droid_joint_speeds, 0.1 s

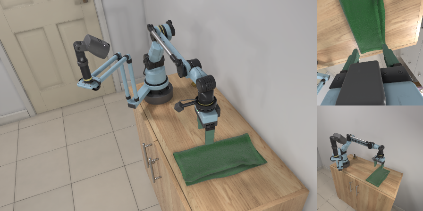R joints 42 38 95 0 90 -80, 371 -336 171, 0 0 -100, 61 -79 0, 70. Camera 606 -1028 910, -40 66 -63, 89 44 -10

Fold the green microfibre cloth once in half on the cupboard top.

[-0.01, -0.03, 0.01, 0.00, 0.00, 0.01, 0.25]
